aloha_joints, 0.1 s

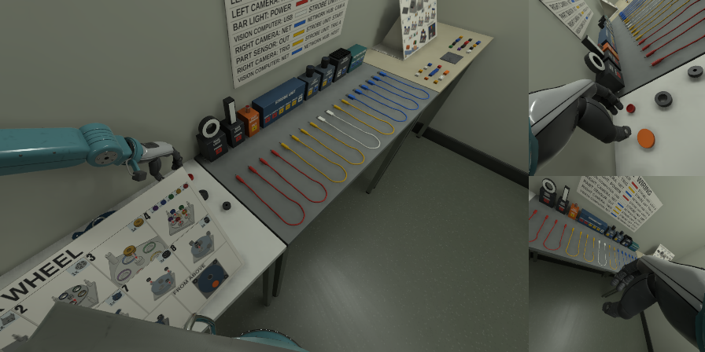R joints 41 56 5 99 70 -98 -12, 471 -438 343, 0 0 -100, 92 39 0, 34, tips 15 22 124, 24 71 125, 6 71 125. L joints 79 66 -107 94 60 -25 30, 497 359 78, -1 0 -100, -95 30 1, 35, tips 15 -22 124, 24 -72 125, 6 -72 125. Torso joints 371. Base. Head 10 52. Camera 121 13 620, 60 11 -79, 18 -98 0
[1.372, 1.153, -1.869, 1.639, 1.051, -0.430, 0.524, 0.36, 0.015, -0.022, 0.124, 0.024, -0.072, 0.125, 0.006, -0.072, 0.125, 0.709, 0.978, 0.079, 1.723, 1.229, -1.715, -0.204, 0.36, 0.015, 0.022, 0.124, 0.024, 0.071, 0.125, 0.006, 0.071, 0.125, 0.371, 0.000, 0.000, 0.000, 0.181, 0.909]

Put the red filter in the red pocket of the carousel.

[1.259, 1.092, -1.725, 1.658, 0.702, -0.644, 1.037, 0.36, 0.014, -0.022, 0.125, 0.024, -0.072, 0.125, 0.006, -0.072, 0.125, 0.709, 0.978, 0.079, 1.721, 1.229, -1.714, -0.206, 0.36, 0.015, 0.022, 0.125, 0.023, 0.071, 0.125, 0.006, 0.072, 0.126, 0.371, 0.000, 0.000, 0.000, 0.180, 0.909]
